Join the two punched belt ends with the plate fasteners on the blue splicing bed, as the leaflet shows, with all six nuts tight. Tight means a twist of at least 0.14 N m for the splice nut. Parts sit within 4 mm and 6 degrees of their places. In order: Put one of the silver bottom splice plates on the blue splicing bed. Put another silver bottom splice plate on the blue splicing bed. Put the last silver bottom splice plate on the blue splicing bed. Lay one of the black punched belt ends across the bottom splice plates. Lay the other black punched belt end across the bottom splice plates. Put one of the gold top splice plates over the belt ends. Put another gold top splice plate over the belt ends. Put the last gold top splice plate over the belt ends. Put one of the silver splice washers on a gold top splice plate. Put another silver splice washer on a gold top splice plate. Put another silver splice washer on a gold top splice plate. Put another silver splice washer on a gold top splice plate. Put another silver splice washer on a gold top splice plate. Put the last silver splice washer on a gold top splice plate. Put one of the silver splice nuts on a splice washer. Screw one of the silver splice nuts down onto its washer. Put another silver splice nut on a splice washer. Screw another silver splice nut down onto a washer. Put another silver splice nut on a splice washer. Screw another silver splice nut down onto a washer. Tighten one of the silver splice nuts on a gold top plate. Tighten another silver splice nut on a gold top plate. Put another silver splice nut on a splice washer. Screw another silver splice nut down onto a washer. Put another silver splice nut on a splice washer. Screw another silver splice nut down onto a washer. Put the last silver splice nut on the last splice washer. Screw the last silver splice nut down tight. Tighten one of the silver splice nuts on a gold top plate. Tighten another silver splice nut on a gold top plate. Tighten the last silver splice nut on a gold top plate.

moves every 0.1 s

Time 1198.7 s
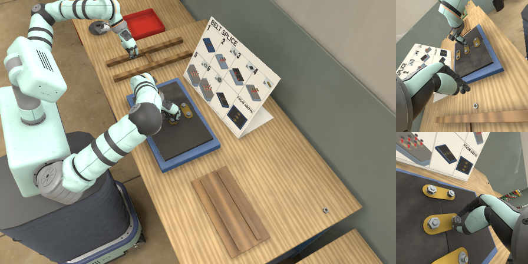C556 R475744427500600500594500467009t513524604i514553606m506538553e464666369 L431721491499600500422499563000t511451599i517467602m504463602e344689516

Rt500493500i500508500m500499503
Rt500495500m500500505
Rt500496500i499505500
Rm499500505
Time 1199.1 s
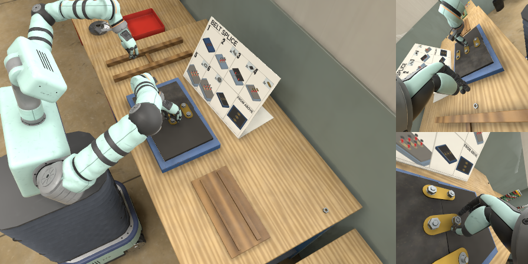C556 R476744427500600500594500467018t512519604i513561606m506537557e464666369 L431721491499600500422499563000t511451599i517467602m504463602e344689516

Rm499499504
Rm500499504
R499498499500494500500m500500502
R499499499500482500500
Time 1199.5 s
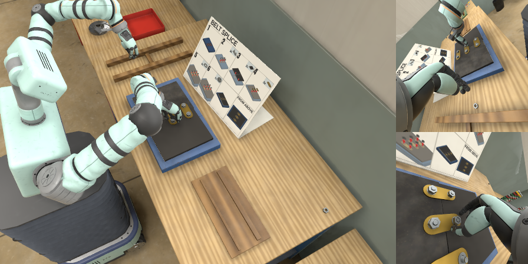C556 R476744428500600500596500471019t512518604i513561606m505536562e464666369 L431721491499600500422499563000t511451599i517467602m504463602e344689516

R499499498500469500500
R500499497500457500500
R500498498500451500500
R500498499501449500500
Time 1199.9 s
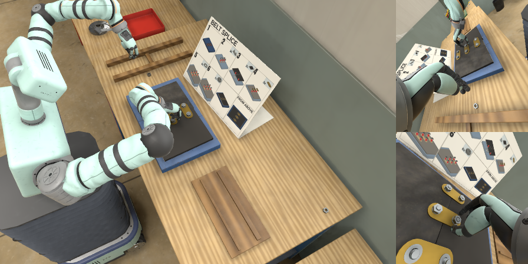C556 R475744427500600499595500530019t512518604i513561606m505537562e473673353 L431721491499600500422499563000t511451599i517467602m504463602e344689516

R500499499501448501500
R499499498501448501500
R499499498501448500500
R500499498501449500500
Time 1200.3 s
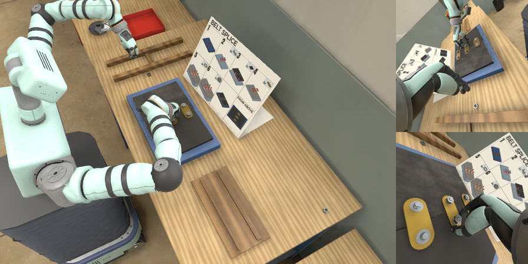C556 R475744427501600499546501589019t512518604i513561606m505537562e479684335 L431721491499600500422499563000t511451599i517467602m504463602e344689516

R500499499501449501500
R500499500501449501500
R501498500501449501500
R500498500500448502500
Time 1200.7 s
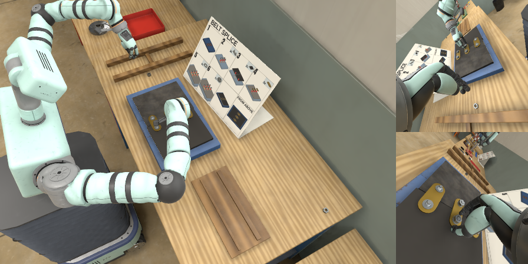C556 R476744427502600499480501598019t512518604i513561606m505537562e480694333 L431721491499600500422499563000t511451599i517467602m504463602e344689516

R499499500500448502500
R498499500500448501500
R498498500500453501500
R498498500500463501500
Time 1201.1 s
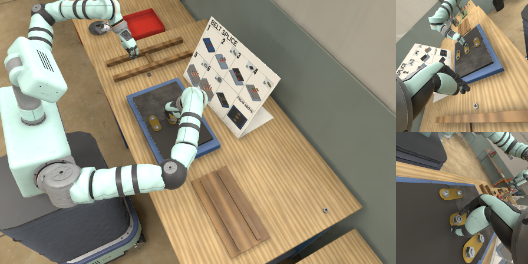C556 R476744427500600500412500548019t512518604i513561606m505537562e480702348 L431721491499600500422499563000t511451599i517467602m504463602e344689516

R498498499500476500500e495506526
R498498498500489500500
hold
hold
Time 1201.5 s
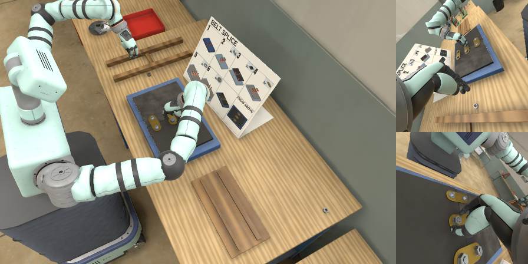C556 R476744427500600501404500527019t512518604i513561606m505537562e479703354 L431721491499600500422499563000t511451599i517467602m504463602e344689516

hold
Rt500505500i500494499
hold
Ri500494500
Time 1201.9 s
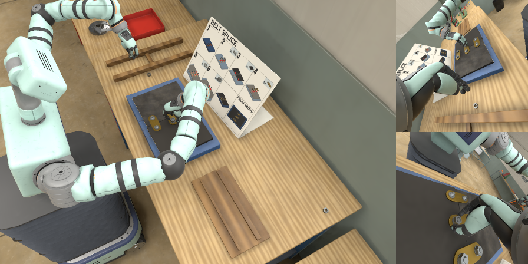C556 R476744427500600500404500528013t513522604i513557605m505537562e479703354 L431721491499600500422499563000t511451599i517467602m504463602e344689516

Rt500504500i500496500
Rt500504500i500496500
Ri500495500
Rt500504500i500495500
Rt500504500i500501500
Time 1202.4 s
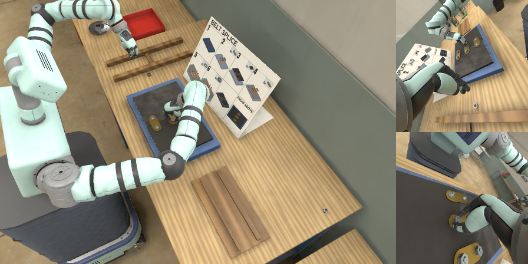C556 R476744427500600500404500528007t513526605i513553606m505537562e479703354 L431721491499600500422499563000t511451599i517467602m504463602e344689516

R500499499t500501500i500497499
Rt500504499i501493498m500500499
Rt501508497i502488496m500500497
Rt501510497i502487496
R500499498500507500500m500500497
R500498498500518500500m500500497
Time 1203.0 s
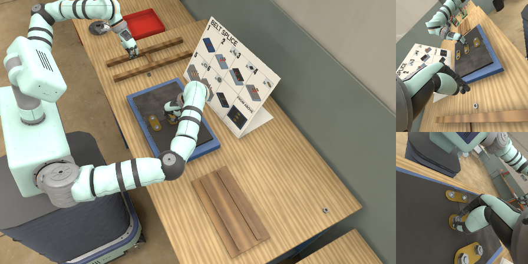C556 R476744427500600500405500532005t513527604i513552605m505537559e479704353 L431721491499600500422499563000t511451599i517467602m504463602e344689516

R500498498500531500500
R500498498500543500500m500500497
R500498498500550500500
R500498498501552499500
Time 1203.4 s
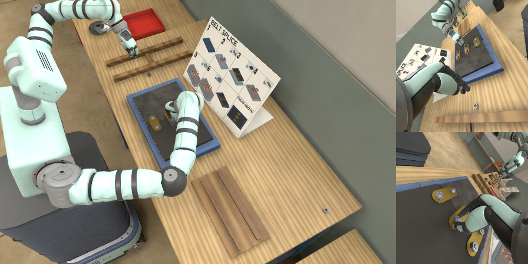C556 R475744427500600499432501574005t512527604i513552605m505537556e481702339 L431721491499600500422499563000t511451599i517467602m504463602e344689516

R500498498501552499500m500500498
R500498498501551500500
R500498498501551500500
R500498498501551500500m500501498
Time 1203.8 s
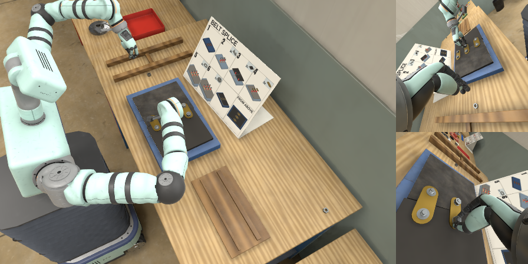C556 R475744427500600499514501599005t513527604i513552605m505537554e480691332 L431721491499600500422499563000t511451599i517467602m504463602e344689516

R499498498501552500500
R499498499501552499500
R499498499500552499500e493476540
R499498498500552499500e489473545
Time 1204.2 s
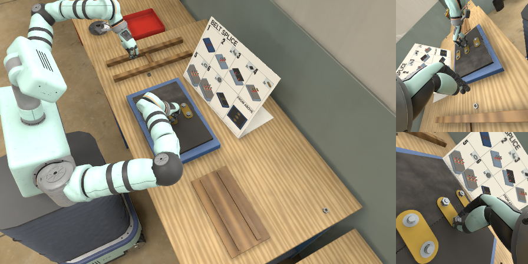C556 R475744427499600500574501568006t513527604i513552605m505538553e478682343 L431721491499600500422499563000t511451599i517467602m504463602e344689516

R499498498500552499500e484473549
R499499498499552499500
R499498498499547499500
R499498498499537499500
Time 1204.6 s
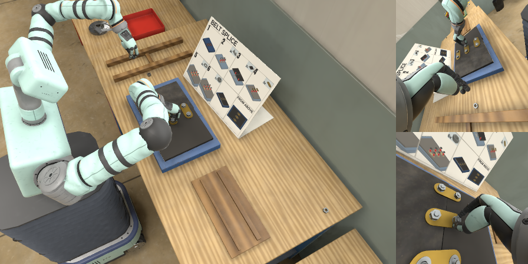C556 R475744428499600500599501488006t513527604i513551605m505538553e469671363 L431721491499600500422499563000t511451599i517467602m504463602e344689516

R499498498499524499500
R499498498500511499500
hold
hold
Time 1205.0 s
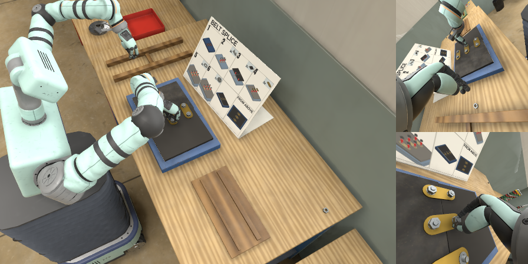C556 R475744427500600500594500467006t513526604i513551605m505538553e465668369 L431721491499600500422499563000t511451599i517467602m504463602e344689516

R499498499
Rt500505499i501494499
R500499498t499500500i500499500
Rt500499500i500501500
Rt500499500i500502500
Rt500498500i500502500
Rt500497500i500503500
Rt500492500i500508500m500499504
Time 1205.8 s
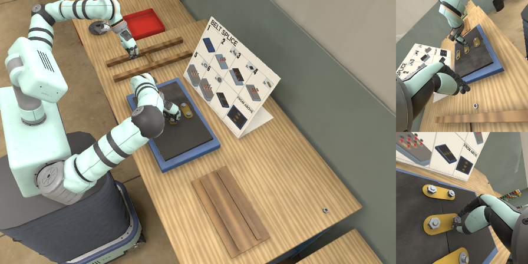C556 R476744427500600500594500467010t513523605i513554606m505538552e465668369 L431721491499600500422499563000t511451599i517467602m504463602e344689516

R499498499t500494500m500499503
Rm500500505
Rm500500505
Rm500500505
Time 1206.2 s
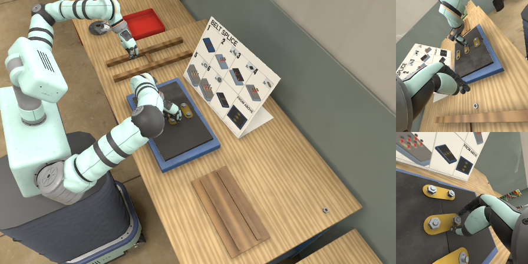C556 R475744427500600500594500467019t513518605i513561606m505537558e465668369 L431721491499600500422499563000t511451599i517467602m504463602e344689516

Rm500499504
R500499498500493500500
R500499498500482500500m500500502
R500499499500469500500
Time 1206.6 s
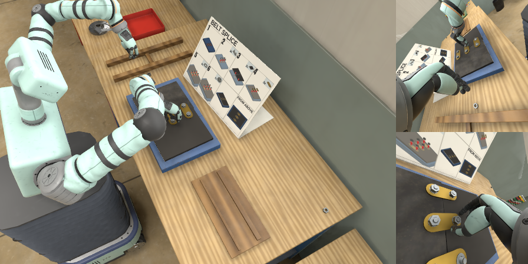C556 R475744427500600500598500480019t512517605i513561606m505536562e467669366 L431721491499600500422499563000t511451599i517467602m504463602e344689516

R499499499500457500500
R499499498500451501500
R500499498501449501500
R500499498501449500500
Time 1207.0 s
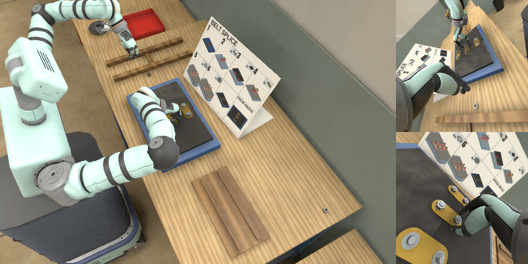C556 R475745427499600499588501548019t513517605i513561606m505537562e477680347 L431721491499600500422499563000t511451599i517467602m504463602e344689516

R500499498501449500500
R500499499501448500500
R500498499501448501500
R501498499501449501500
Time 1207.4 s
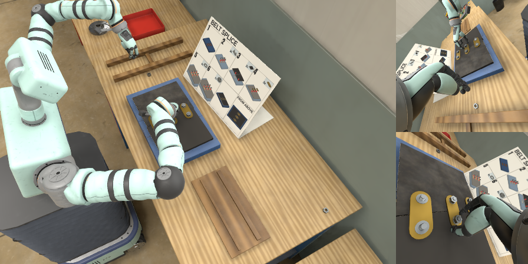C556 R475745427500600498528501596020t513517605i513562606m505537562e480689332 L431721491499600500422499563000t511451599i517467602m504464602e344689516

R501498500501449501500
R500498500501448501500
R499499500501448501500
R499499500500448501500
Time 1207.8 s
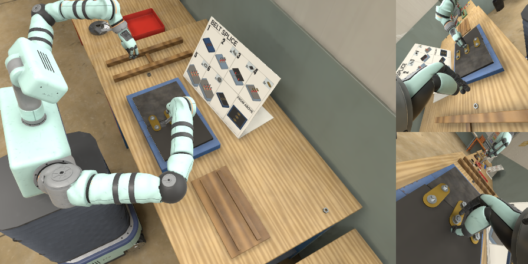C556 R476744427501600500452501588020t513517605i513562606m505537562e481700336 L431721491499600500422499563000t511451599i517467602m504464602e344689516

R498498499500448501500
R498498499500453501500
R498498500500463501500
R498498499500476500500
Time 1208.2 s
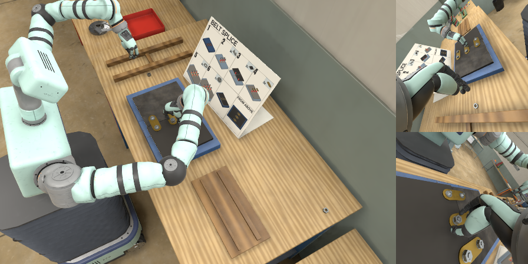C556 R476744427500600501407500537020t513517605i513562606m505537562e479704351 L431721491499600500422499563000t511451599i517467602m504464602e344689516

R498499499499489500500
R499499499
hold
hold
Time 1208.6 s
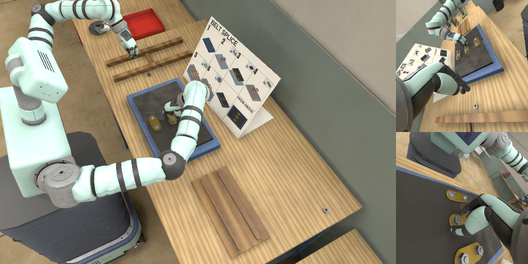C556 R476744427500600500404500528020t513517605i513562606m505537562e479704354 L431721491499600500422499563000t511451599i517467602m504464602e344689516

Rt500506500i500494500
hold
R499498498i500493500
Rt500505500i500493500
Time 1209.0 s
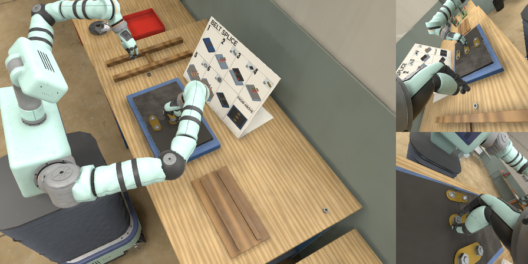C556 R476744427500600500404500528011t513523605i513555606m505537562e479704354 L431721491499600500422499563000t511451599i517467602m504464602e344689516

Rt500504500i500493500
Rt500504500i500493500
Rt500505500i500498499
Rt500503499i501494498
Rt501507498i502490497m500500499
Rt501510497i502486496m500500497
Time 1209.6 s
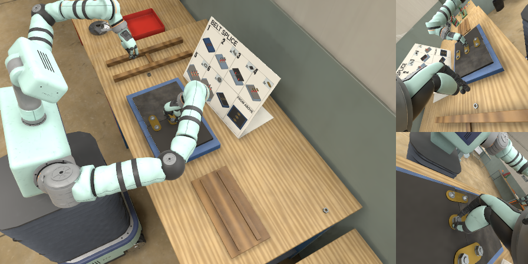C556 R476744427500600500404500528006t513526605i513552606m505537562e479704354 L431721491499600500422499563000t511451599i517467602m504464602e344689516

R500499499500507500500t501511496i502485495e500498496
R500499498500518500500m500500497
R500499498501531500500m500500497
R500499498500543500500
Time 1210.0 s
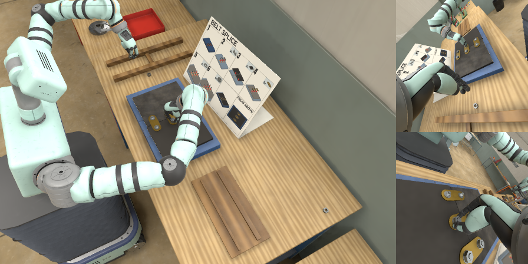C556 R475744427500600500415500552005t512526604i513551606m505537559e480703347 L431721491499600500422499563000t511451599i517467602m504464602e344689516

R501499498500550500500m500500497
R501499498501552499500
R500498497501552499500
R499498498501551500500m500500498
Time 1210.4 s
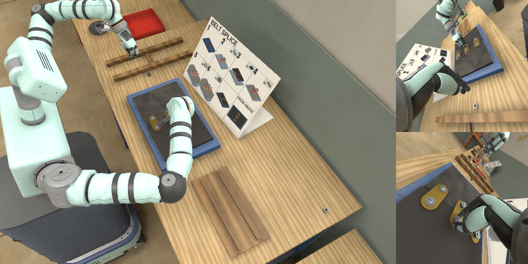C556 R476744427501600499476501597005t512527604i513551606m506537556e480696333 L431721491499600500422499563000t511451599i517467602m504464602e344689516

R499498498501551500500
R499498498501552500500
R499498498501552500500m500500498
R499498498501552500500
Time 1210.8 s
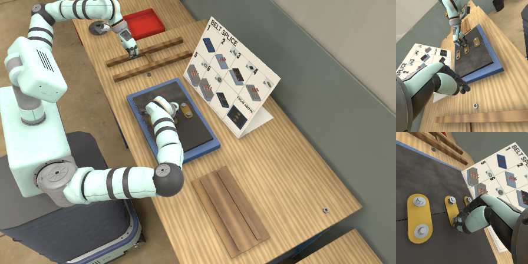C556 R475745427499600499551501586005t512527604i513551606m506537554e479685335 L431721491499600500422499563000t511451599i517467602m504464602e344689516

R499498498501552499500e492476540
R499498499500552499500e488473547
R499498499499552499500e483474551
R499498498499552499500e478475551 Le502500500
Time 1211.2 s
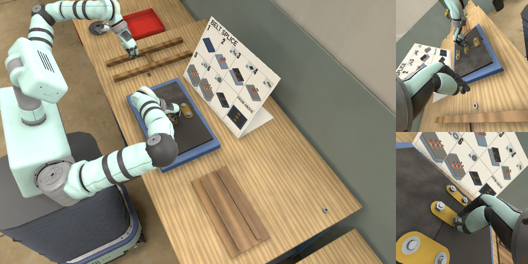C556 R475745427499600500594501534005t512527604i513551606m506537553e474675354 L431721491498600500422499563000t511451599i517467602m504464602e344689516

R499498498500547499500
R499498498499537499500
R499498499499524499500
R499498499500511499500
